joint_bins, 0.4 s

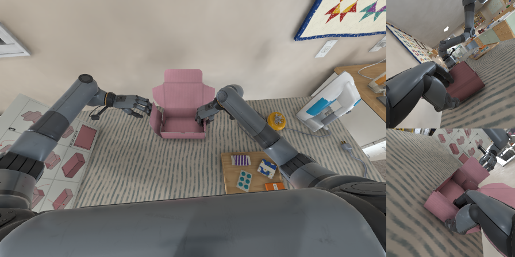R joints 20 28 -28 98 64 -78 -55, 510 -94 935, 2 0 -100, 2 100 0, 4, tips 17 38 122, 25 58 124, 6 58 123, -13 57 121. L joints 30 50 -28 76 125 -79 -88, 539 194 1007, -3 -52 -86, 5 85 -52, 39, tips 17 -19 124, 26 -75 125, 6 -74 125, -15 -75 121. Torso joints 813. Base. Head -5 59. Camera 116 -6 1552, 51 -4 -86, -8 -100 0

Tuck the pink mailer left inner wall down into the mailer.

128 128 128 127 128 128 128 0 128 128 128 128 128 128 128 128 128 128 128 128 124 116 127 140 130 142 134 124 128 130 128 128 126 128 128 125 128 128 126 128 129 128 128 128 128 128
